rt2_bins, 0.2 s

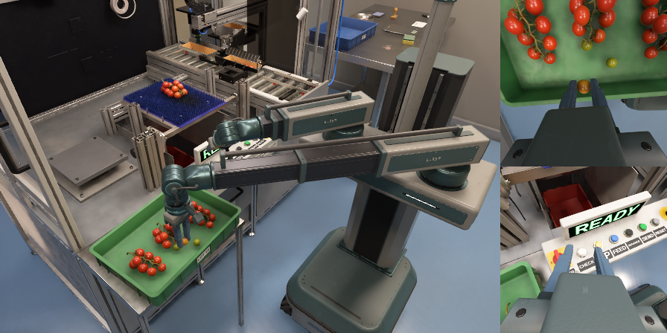R 341 -538 170, -33 -63 -70, -88 47 0, 34. L 675 -351 100, 0 -1 -100, -100 -8 0, 21. Camera 1085 240 935, -61 -49 -62, -63 77 0

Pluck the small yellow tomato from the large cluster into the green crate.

0 127 128 112 128 128 128 146 128 128 112 128 128 128 197
